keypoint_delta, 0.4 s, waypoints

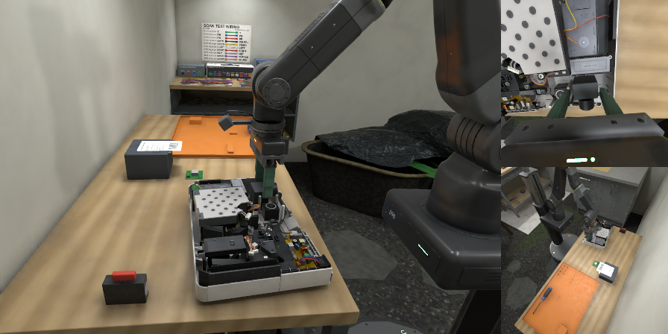R 44 313 600, 0 100 0, -22 0 98, 58. Camera 379, 2 41 91, 100 -5 0

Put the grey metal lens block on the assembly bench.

R499509500500501501500501501
